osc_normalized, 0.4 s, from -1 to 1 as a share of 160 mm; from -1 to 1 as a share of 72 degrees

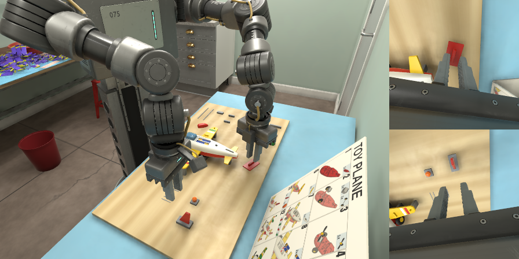R 631 -200 920, 0 0 -100, 39 -92 0, 24. L 621 101 851, 0 -1 -100, 100 5 0, 16. Camera 986 -390 1364, -67 49 -56, 62 79 -4

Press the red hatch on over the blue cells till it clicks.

[0.000, 0.000, 0.000, 0.000, 0.000, 0.000, 0.57, -0.007, -0.015, -0.110, 0.009, -0.003, -0.006, 0.70]
